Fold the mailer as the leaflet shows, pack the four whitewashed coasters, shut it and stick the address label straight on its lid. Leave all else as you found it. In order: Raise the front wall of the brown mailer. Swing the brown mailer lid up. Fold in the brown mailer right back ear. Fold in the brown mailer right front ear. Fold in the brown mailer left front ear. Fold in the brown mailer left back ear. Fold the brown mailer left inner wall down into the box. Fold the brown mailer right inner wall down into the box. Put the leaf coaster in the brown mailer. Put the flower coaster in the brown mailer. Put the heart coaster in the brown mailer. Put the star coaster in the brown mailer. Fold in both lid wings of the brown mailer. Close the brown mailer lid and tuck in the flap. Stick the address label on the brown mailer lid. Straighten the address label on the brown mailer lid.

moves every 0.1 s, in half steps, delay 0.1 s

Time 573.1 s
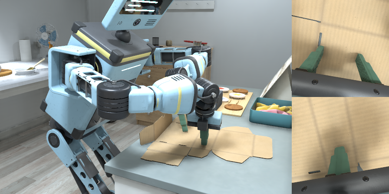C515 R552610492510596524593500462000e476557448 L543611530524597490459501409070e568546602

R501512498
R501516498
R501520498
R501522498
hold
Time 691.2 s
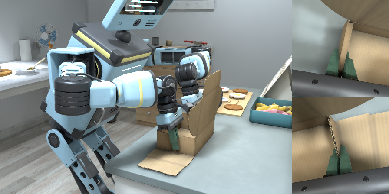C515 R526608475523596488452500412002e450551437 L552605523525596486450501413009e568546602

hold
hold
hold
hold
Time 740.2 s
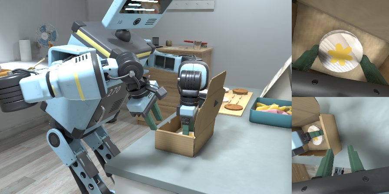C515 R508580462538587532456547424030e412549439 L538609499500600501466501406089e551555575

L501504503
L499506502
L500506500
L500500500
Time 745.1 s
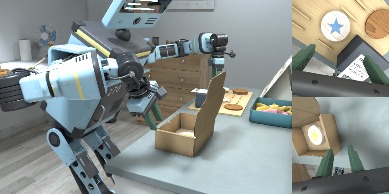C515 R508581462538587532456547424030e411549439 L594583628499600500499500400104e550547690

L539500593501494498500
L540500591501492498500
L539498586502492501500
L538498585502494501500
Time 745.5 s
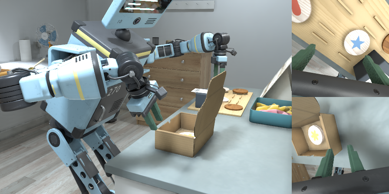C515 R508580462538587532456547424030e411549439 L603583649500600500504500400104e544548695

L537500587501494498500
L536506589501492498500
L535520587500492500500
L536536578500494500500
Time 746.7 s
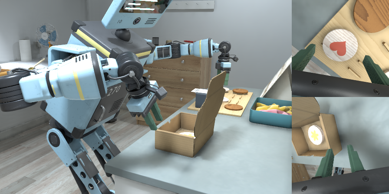C515 R508580462538587532456547424030e411549439 L617597680500600501510501401104e542550697

L503550497498518499500
L503532499
L502518501
L500510500
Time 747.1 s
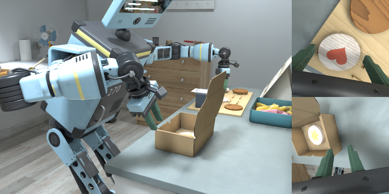C515 R508580462538587532456547424030e411549439 L617606679500600500499500400104e542552697

hold
hold
hold
L500500500500500500495
hold
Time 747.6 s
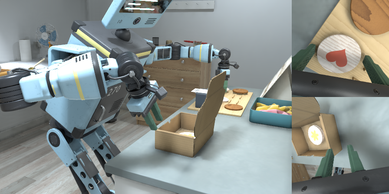C515 R508580462538587532456547424030e411549439 L617607679500600500499500400103e542552697

L500500500500500500495
hold
L500500500500500500495
hold
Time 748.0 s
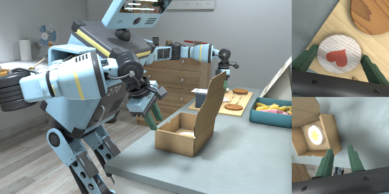C515 R508580462538587532456547424030e411549439 L617607679500600500499500400090e542552697

L500500500500500500495
hold
L500500500500500500495
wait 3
L500484500502500501500
L501466498
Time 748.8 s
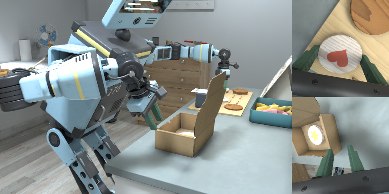C515 R508580462538587532456547424030e411549439 L617606680500600500499500400089e542552697

L500444494
L495428490
L489422474
L479430455500502500500
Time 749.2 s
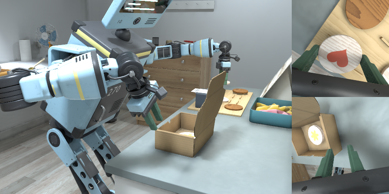C515 R508580462538587532456547424030e411549439 L616591676500600500500500400089e543550696

L468448434499506502500
L462464421499506502500
Re501500498 L463482413500506500500e506492496
L468496412e512492492
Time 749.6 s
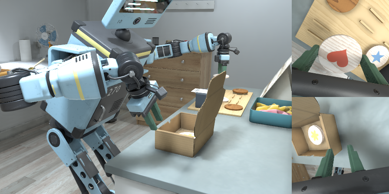C515 R508580462538587532456547424030e412549439 L609583660500600501495501400089e543548696

L466502412499504502500
L463504413499506502500
L461500414499506502500
L458498415497504501500
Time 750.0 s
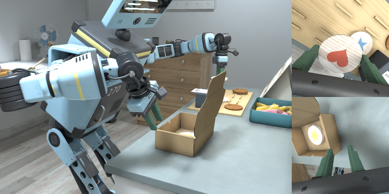C515 R508581462538587532456547424030e412549439 L601583641500600501492501400089e547548692

L458500415498504499500
L458504415500506500500e528494472
L459504413499506502500
L461500414499504502500
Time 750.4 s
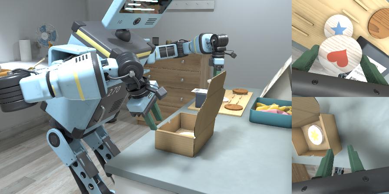C515 R508581462538587532456547424030e412549439 L591584622500600501488501401089e553547686

L463500413500504500500
L466500412500506500500
L467500410498506499500
L465498407498504499500e538492431
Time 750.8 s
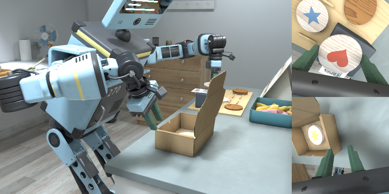C515 R508580462538587532456547424030e412549439 L584584603500600501484501401089e562547674

L464500406500504500500e537490428
L464502406499506502500e534492425
L466502412499506502500
L467494414498504499500
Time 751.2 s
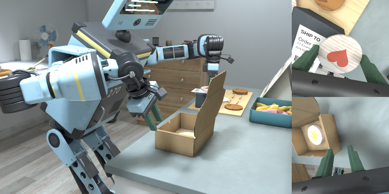C515 R508580462538587532456547424030e412550438 L576584582499600501481501402089e569546657

L464500415500504500500
L462500415500506500500
L463500413
L465500409498504499500
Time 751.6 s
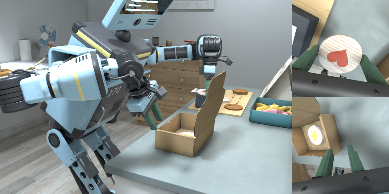C515 R508580462538587532456547424030e412550439 L568583563500600501477501403089e573545638

L464498406498506499500e500488408
L461498407500506500500e493486407
L459500411500504500500
L461502414498504499500
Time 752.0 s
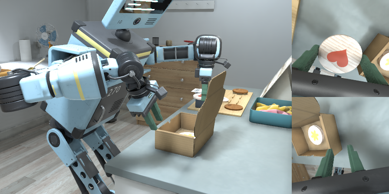C515 R508580462538587532456547424030e412549439 L559583543500600501474501404089e572543618

L462502416498506499500
L462500416
L462502415500504500500
L462502415500506500500
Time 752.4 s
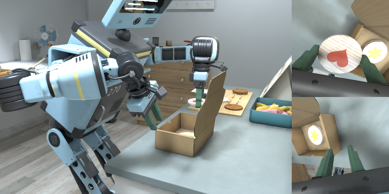C515 R508581462538587532456547424030e412549439 L551584524500600501470501404089e566542599

L463500413498506499500
L464500415498506499500
L467510425
L473522436498504499500
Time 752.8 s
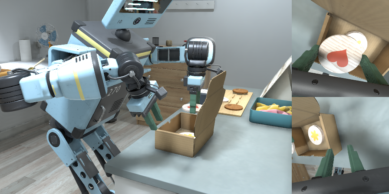C515 R508581462538587532456547424030e412549439 L543585506500600501467501406089e555541581

L483538455
L491550473
L496558488
L497556497
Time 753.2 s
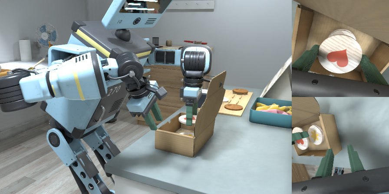C515 R508580462538587532456547424030e412549439 L540595499500600501466501406089e551547575

L497554501
L497544501
L499526502
L500508500
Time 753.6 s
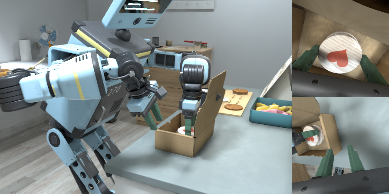C515 R508581462538587532456547424030e412549439 L540604499500600501465501406089e551552576

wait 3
L500500500
L496504499
L494508498
L495510496
